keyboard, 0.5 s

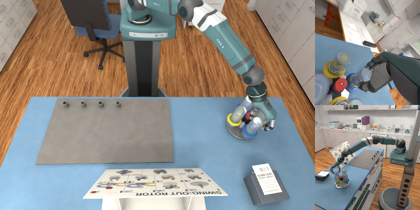R 472 702 403, 2 100 -5, 69 -5 -72, 41, tips 15 18 124, 21 74 125, 4 75 125. Base. Camera 862, 3 83 56, 100 -4 0

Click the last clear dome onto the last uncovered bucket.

> r9 x15
